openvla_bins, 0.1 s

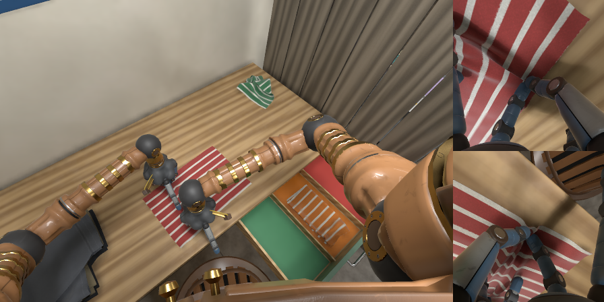R -101 276 891, 0 54 84, -87 41 -27, 0, tips 0 -10 179, 131 0 170, 0 9 179, -131 0 169. L -262 138 980, 0 54 84, -87 41 -27, 0, tips 0 7 179, 132 0 169, 0 -8 179, -129 0 171. Base. Head -15 57. Camera 1738, 0 -54 -84

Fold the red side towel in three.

128 125 125 128 128 128 0 128 128 128 126 128 130 128 128 128 130 128 129 128 126 125 128 128 128 0 128 128 128 126 128 129 128 128 128 129 129 129 128 128 128 128 128
